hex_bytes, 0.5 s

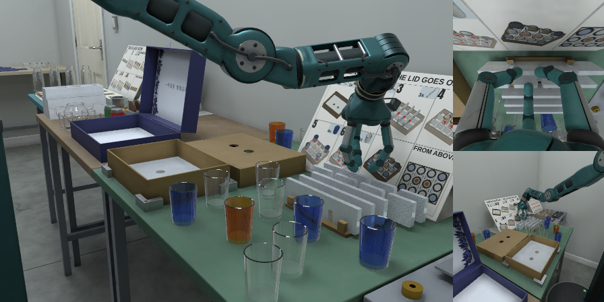R 291 281 864, 0 100 0, 4 0 -100, 26, tips 0 -21 152, 18 11 152, -18 11 152. Base. Camera 363, 0 28 96, 100 0 0

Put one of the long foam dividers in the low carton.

8067C9829800800800DD280081D8037F27F28038148037FE800800800
